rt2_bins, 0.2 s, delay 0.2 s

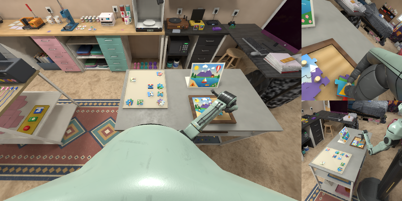R 454 -544 59, -1 0 -100, 25 -97 0, 0, tips 20 42 148, 22 67 150, 8 52 79, -14 49 71. Base. Head 0 57. Camera 99 -19 754, 54 1 -84, 0 -100 -1

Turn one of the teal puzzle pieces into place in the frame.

0 130 133 129 129 127 158 254 128 128 128 128 128 128 128 128 128 128 128 128 128 128 128 128 128
